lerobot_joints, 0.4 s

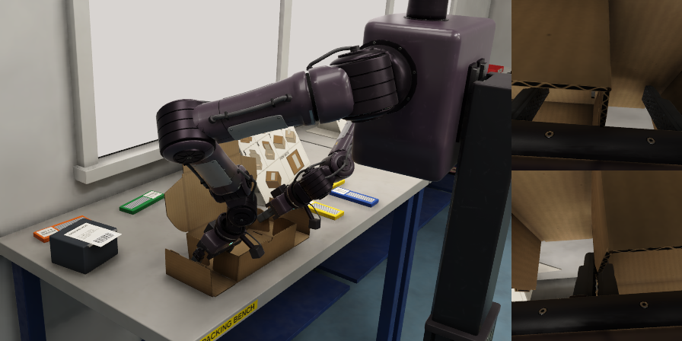R joints 62 42 -127 106 23 -63 98, 463 -144 54, 74 -2 -67, 3 100 1, 3. L joints 71 29 -122 96 -29 -44 136, 471 94 18, 49 -5 -87, 11 99 0, 110. Torso joints 900. Base. Camera -269 1089 737, 49 -79 -36, -84 -54 4
{"right_j1.pos": 62.0, "right_j2.pos": 41.6, "right_j3.pos": -126.8, "right_j4.pos": 106.2, "right_j5.pos": 23.4, "right_j6.pos": -63.0, "right_j7.pos": 97.8, "right_grip.pos": 2, "left_j1.pos": 71.3, "left_j2.pos": 29.5, "left_j3.pos": -122.0, "left_j4.pos": 96.2, "left_j5.pos": -28.6, "left_j6.pos": -44.0, "left_j7.pos": 136.3, "left_grip.pos": 100, "t1.pos": 900.3, "forward.pos": 0.0, "left.pos": 0.0, "turn_left.pos": 0.0}

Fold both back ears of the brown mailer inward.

{"right_j1.pos": 59.3, "right_j2.pos": 42.6, "right_j3.pos": -122.8, "right_j4.pos": 106.0, "right_j5.pos": 17.5, "right_j6.pos": -62.6, "right_j7.pos": 99.5, "right_grip.pos": 4, "left_j1.pos": 70.5, "left_j2.pos": 28.9, "left_j3.pos": -124.3, "left_j4.pos": 95.8, "left_j5.pos": -24.4, "left_j6.pos": -45.6, "left_j7.pos": 134.7, "left_grip.pos": 100, "t1.pos": 899.3, "forward.pos": 0.2, "left.pos": 0.0, "turn_left.pos": 0.0}
